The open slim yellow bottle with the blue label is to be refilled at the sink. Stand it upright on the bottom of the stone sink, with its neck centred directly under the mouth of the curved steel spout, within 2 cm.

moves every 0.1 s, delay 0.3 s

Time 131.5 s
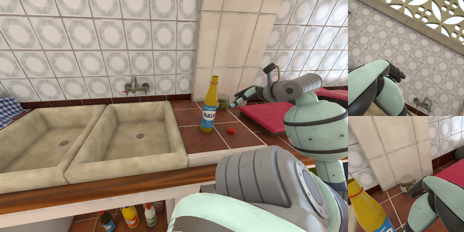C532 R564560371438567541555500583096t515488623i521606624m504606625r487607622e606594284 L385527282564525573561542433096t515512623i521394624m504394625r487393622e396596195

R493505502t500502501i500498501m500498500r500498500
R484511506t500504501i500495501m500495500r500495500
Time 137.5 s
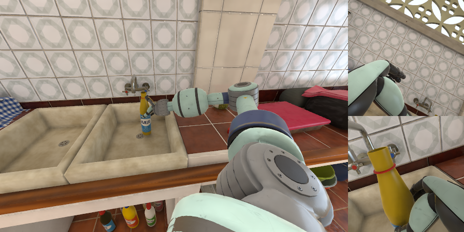C532 R458601410428566521528500596052t515514624i521581626m503580626r487574621e564548351 L385527281564525573561542433096t515512623i521394624m504394625r487393622e396596195

hold
hold
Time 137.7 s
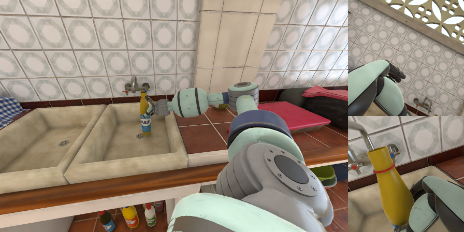C532 R458601410428566521528500596052t516513624i521581626m504580625r487574621e564548351 L385527281564525573561542433096t515512623i521394624m504394625r487393622e396596195

R502497499
hold
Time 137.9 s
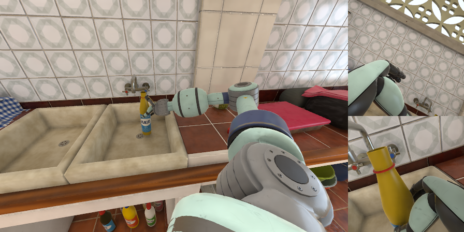C532 R458601410428566521528500596052t516513624i521581626m504580625r487574621e564548351 L385527281564525573561542433096t515512623i521394624m504394625r487393622e396596195

R499499500
R493503501
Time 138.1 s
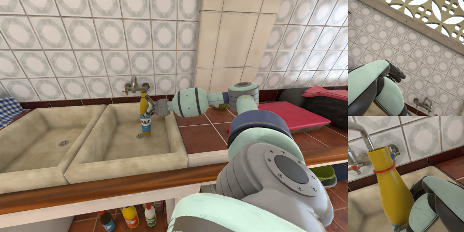C532 R458601410428566521528500596052t516513624i521581626m504580625r487574621e564548351 L385527281564525573561542433096t515512623i521394624m504394625r487393622e396596195

R488506502
R484506503500500499500t502521497m501492498r500500501
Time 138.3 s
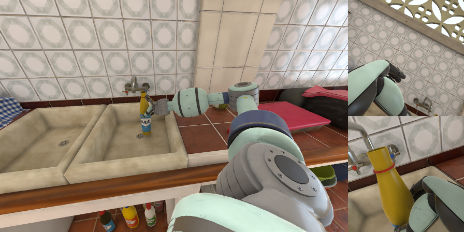C532 R458601410428566521528500596052t516513624i521581626m504580625r487574621e564548351 L385527281564525573561542433096t515512623i521394624m504394625r487393622e396596195

R484505504
R483502504
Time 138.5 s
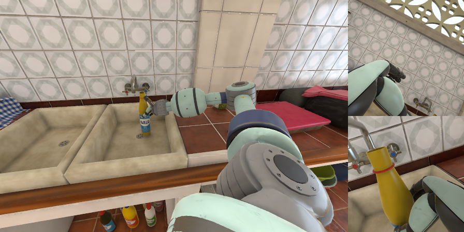C532 R456602411428566521528500596052t516513624i521581626m504580625r487574621e562548352 L385527281564525573561542433096t515512623i521394624m504394625r487393622e396596195

R485501504r500501500
R489499503
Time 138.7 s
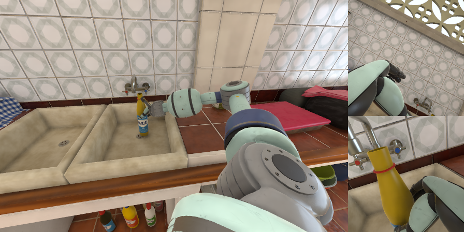C532 R452604412429567521528500596052t515513624i521581626m504580625r487574622e558547353 L385527281564525573561542433096t515512623i521394624m504394625r487393622e396596195

R494501501
R499504499t502521497r500498499
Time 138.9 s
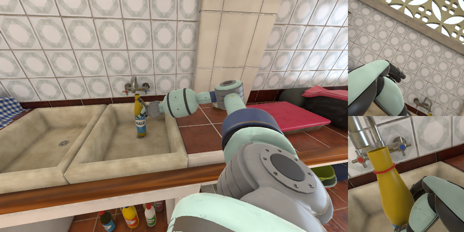C532 R448605413429567521528500596052t515513624i521581626m504580625r487574622e553547354 L385527281564525573561542433096t515512623i521394624m504394625r487393622e396596195

R502504498
hold
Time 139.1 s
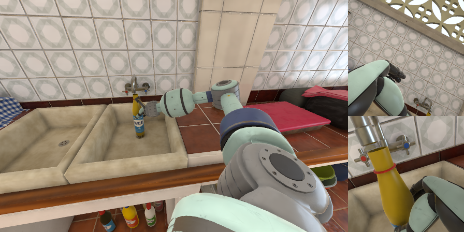C532 R445606414429567521528500596052t515513624i521581626m504580625r487575622e550547355 L385527281564525573561542433096t515512623i521394624m504394625r487393622e396596195

hold
R502500499
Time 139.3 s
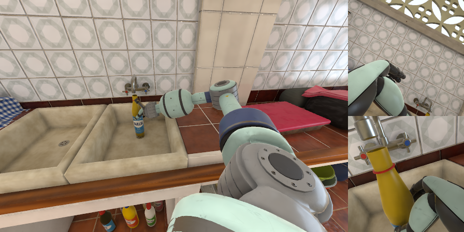C532 R445607414429567521528500596052t515513624i521581626m504580625r487574621e549548355 L385527281564525573561542433096t515512623i521394624m504394625r487393622e396596195

hold
Rt500511499i500494500m500496499
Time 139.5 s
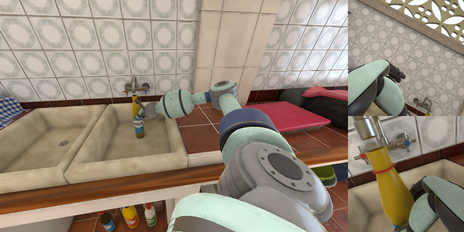C532 R445607414429567521528500596052t515513625i521581626m504580625r487573621e548548355 L385527281564525573561542433096t515512623i521394624m504394625r487393622e396596195

Rt499500500i499500500m499500500r500501500
R501499499t500499500i500501500m500501500
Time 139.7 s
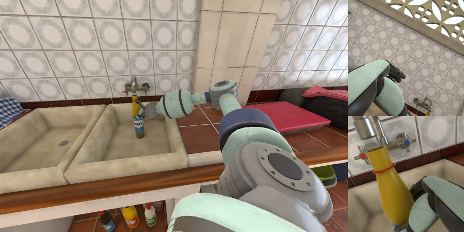C532 R445607414429567521528500596052t516513625i521581626m504580625r487573621e548548355 L385527281564525573561542433096t515512623i521394624m504394625r487393622e396596195

hold
Rt500499500i500501500m501501500r500502500
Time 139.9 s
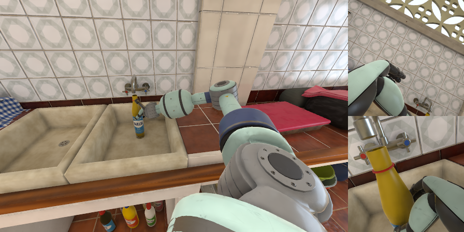C532 R445607414429567521528500596053t516513625i521582626m504580625r487573621e548548355 L385527281564525573561542433096t515512623i521394624m504394625r487393622e396596195

R502499499i500501500m500501500
Rt500495500i500505500m500505500r500506500
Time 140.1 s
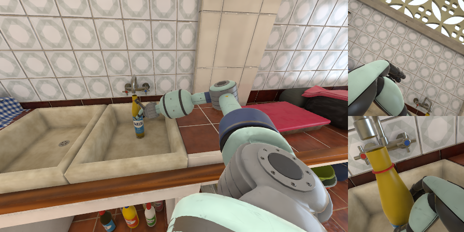C532 R445607414429567521528500596056t516512625i521583626m504581625r487574621e548548355 L385527281564525573561542433096t515512623i521394624m504394625r487393622e396596195

Rt500492500i500509500m500508500r500512500
R506497497t500490500i500511500m500510500r500517501
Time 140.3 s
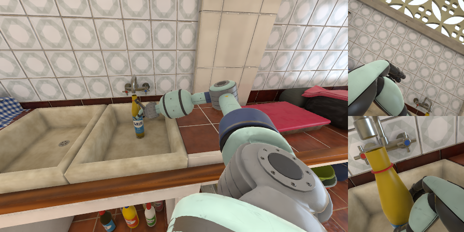C532 R445607414429567521528500596057t516511625i521584626m504582625r487575621e548548355 L385527281564525573561542433096t515512623i521394624m504394625r487393622e396596195

R515493495t500490500i500510500m500511500r500515500
R525487492t500490500i500509500m500511500r500514500
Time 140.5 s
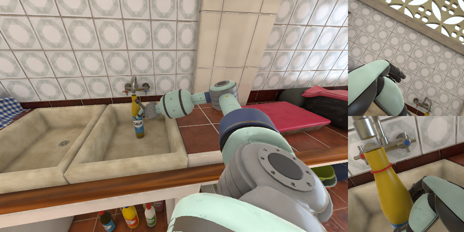C532 R445607414429567521528500596062t516509625i521586626m504584625r487578621e548548355 L385527281564525573561542433096t515512623i521394624m504394625r487393622e396596195

R534481490t500493500
R537477489i500501500
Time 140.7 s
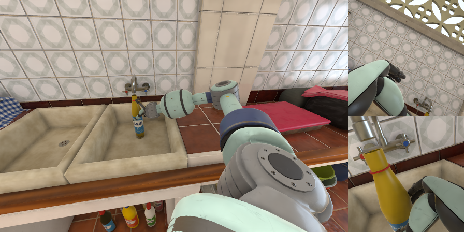C532 R447607414429567521528500596075t516503625i521594626m504591625r487590622e549548355 L385527281564525573561542433096t515512623i521394624m504394625r487393622e396596195

R536473490
R533471490
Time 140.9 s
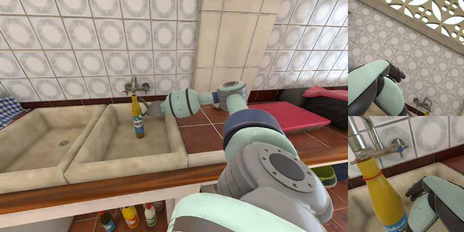C532 R453603412429567521528500596089t515496625i521601626m504598625r487598622e555548354 L385527281564525573561542433096t515512623i521394624m504394625r487393622e396596195

R530468491
R527470492
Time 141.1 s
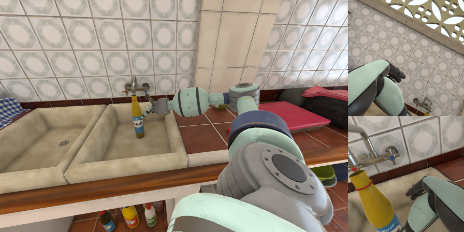C532 R461598410429567521528500596091t515494625i521600626m504600625r487600622e565548351 L385527281564525573560542433096t515512623i521394624m504394625r487393622e396596195

R521474493
R513482496
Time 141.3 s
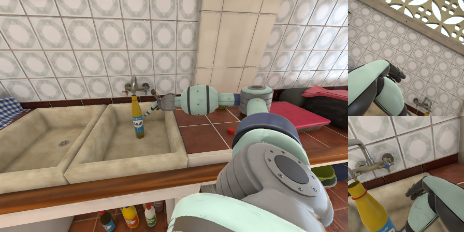C532 R468592408429567521528500596091t515494625i521600626m504600625r487600622e573549347 L385527281564525573561542433096t515512623i521394624m504394625r487393622e396596195

R505492498
hold
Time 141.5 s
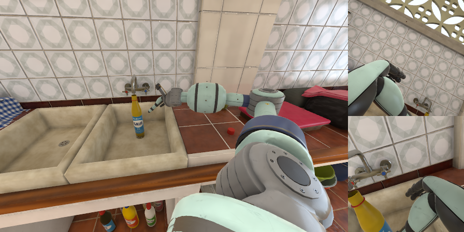C532 R473585406429567521528500596091t515494625i521600626m504600625r487600622e579551343 L385527281564525573560542433096t515512623i521394624m504394625r487393622e396596195

hold
hold
